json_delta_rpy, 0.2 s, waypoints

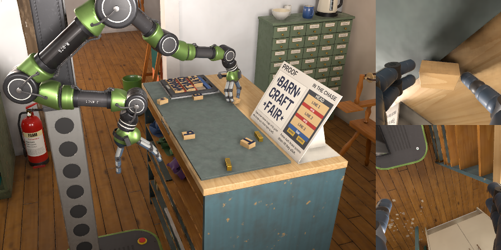R 108 -225 96, 27 -3 -96, 96 -11 27, 126, tips 0 -75 146, 12 74 147, -12 74 147. L 694 326 29, -5 -32 -95, 76 60 -24, 62, tips 0 40 145, 12 -39 147, -12 -39 147. Base. Camera -68 -1429 876, 25 85 -47, 96 -29 -1

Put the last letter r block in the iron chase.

{"right": {"position": {"x": -0.1, "y": -0.2, "z": -0.1}, "rotation": {"roll": -0.2, "pitch": -0.2, "yaw": 0.0}, "index": {"index_x": 0.0, "index_y": -0.1, "index_z": 0.0}, "middle": {"middle_x": 0.0, "middle_y": -0.1, "middle_z": 0.0}}, "left": {"position": {"x": -0.9, "y": -0.3, "z": -1.8}, "rotation": {"roll": 0.1, "pitch": -0.1, "yaw": 0.0}, "grip": 0.50, "thumb": {"thumb_x": 0.0, "thumb_y": 0.7, "thumb_z": -0.3}, "index": {"index_x": 0.0, "index_y": -0.2, "index_z": 0.0}, "middle": {"middle_x": 0.0, "middle_y": -0.1, "middle_z": -0.3}}, "base": {"forward": 0.0, "left": 0.2, "turn_left": 0.0}}
